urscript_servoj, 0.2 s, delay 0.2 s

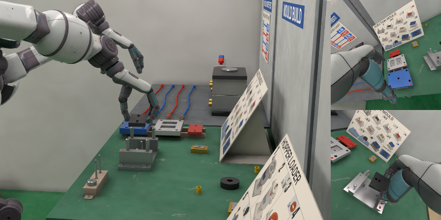R joints 17 132 27 123 87 -52 72, 698 -272 965, -2 1 -100, 99 -14 -2, 50, tips 22 23 153, 30 93 154, 6 94 155. L joints 150 40 -77 120 80 -98 78, 658 51 1074, 0 0 -100, -100 0 0, 119, tips 21 14 152, 30 -130 154, 6 -130 154. Torso joints 222. Camera 597 -1798 1381, 12 96 -25, 99 -13 -1
servoj([0.3021, 2.3067, 0.4777, 2.1488, 1.5126, -0.9081, 1.2590]) # right
rq_move(148) # right
set_thumb([0.022, 0.023, 0.153]) # right
set_index([0.030, 0.093, 0.154]) # right
set_middle([0.006, 0.094, 0.155]) # right
servoj([2.6168, 0.6969, -1.3448, 2.0875, 1.4046, -1.7142, 1.3542]) # left
rq_move(0) # left
set_thumb([0.021, 0.014, 0.152]) # left
set_index([0.030, -0.130, 0.154]) # left
set_middle([0.006, -0.130, 0.154]) # left
set_torso([0.222])

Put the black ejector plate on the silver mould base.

servoj([0.1782, 2.3448, 0.5421, 2.1814, 1.3783, -0.9715, 1.5147]) # right
rq_move(179) # right
set_thumb([0.024, 0.049, 0.147]) # right
set_index([0.030, 0.075, 0.151]) # right
set_middle([0.006, 0.085, 0.152]) # right
servoj([2.6152, 0.7011, -1.3441, 2.0927, 1.4034, -1.7118, 1.3561]) # left
set_torso([0.223])
